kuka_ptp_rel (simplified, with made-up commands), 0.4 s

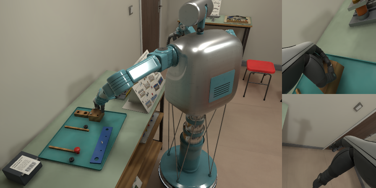R joints 48 18 -23 116 20 -112 30, 515 -181 242, 0 0 -100, 100 0 0, 96, tips 15 -12 123, 21 106 124, 4 106 125. L joints 89 111 -126 110 40 -13 45, 292 552 45, 5 1 -100, -99 -16 -5, 3, tips 18 -33 106, 18 -58 108, 6 -44 64. Torso joints 345. Base. Camera -771 836 898, 72 -40 -57, -50 -86 -3

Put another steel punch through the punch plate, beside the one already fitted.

L: PTP_REL {A1 -7.03, A2 1.82, A3 9.03, A4 3.17, A5 6.89, A6 -1.47, A7 -4.86}
L: GRIP(0.5)
L: SET_middle({middle_x 0.0, middle_y -1.0, middle_z -1.5})
